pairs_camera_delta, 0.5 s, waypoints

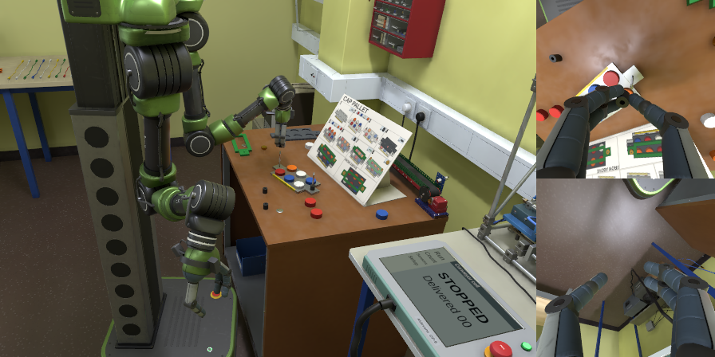R -127 270 936, 12 86 50, 54 -48 69, 50, tips 0 -34 146, 12 33 146, -12 33 146. L 50 -141 1641, -5 91 42, 17 -41 90, 7, tips 0 12 144, 12 -11 145, -12 -13 146. Base. Camera 826, 4 -86 -50

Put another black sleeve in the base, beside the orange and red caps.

R: position x=+0 y=+1 z=-1 grip=+1 thumb thumb_x=+0 thumb_y=+0 thumb_z=+0 index index_x=+0 index_y=+0 index_z=+0 middle middle_x=+0 middle_y=+0 middle_z=+0 | L: position x=-2 y=+11 z=+17 rotation rx=+0.6 ry=-1.5 rz=-0.8 grip=-7 thumb thumb_x=+0 thumb_y=-6 thumb_z=-2 index index_x=+0 index_y=+3 index_z=-1 middle middle_x=+0 middle_y=+8 middle_z=-3 | base forward=+0 left=+0 turn_left=+0.0
